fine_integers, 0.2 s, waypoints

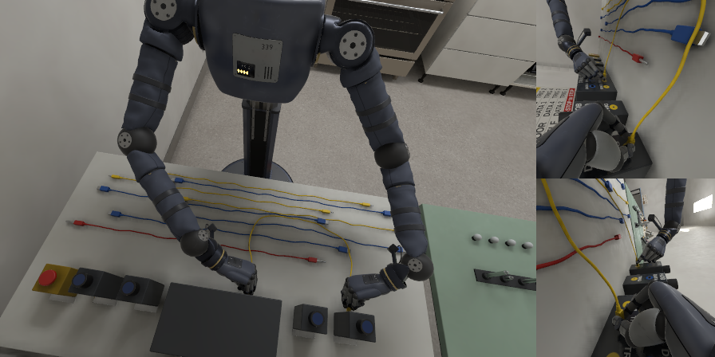R 626 69 44, 60 25 -76, -21 97 15, 0, tips 26 43 122, 16 60 126, 7 45 63, -10 43 56, -22 42 51. L 620 373 43, 64 -7 -77, 10 99 0, 0, tips 15 -40 123, 16 -58 125, 7 -45 63, -11 -43 56, -22 -42 51. Base. Camera 698 86 850, -49 -1 -87, -14 99 7
62633,6924,4362,-2018,24484,2787,0,2604,4325,12178,1552,5972,12578,684,4532,6295,-983,4271,5618,-2197,4219,5060,61954,37318,4304,1261,24426,-480,0,1519,-3959,12304,1626,-5848,12492,673,-4468,6251,-1053,-4290,5627,-2174,-4190,5115,0,0,0

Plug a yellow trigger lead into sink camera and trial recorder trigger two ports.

63982,6046,4060,-1805,24433,2625,51,2112,7224,10578,2385,2046,10336,679,4492,6323,-1017,4208,5634,-2161,4226,5044,62663,37248,4297,1251,24388,-461,12,1319,-7059,10704,2326,-2148,10292,668,-4470,6243,-993,-4261,5620,-2158,-4165,5192,-16,0,-2
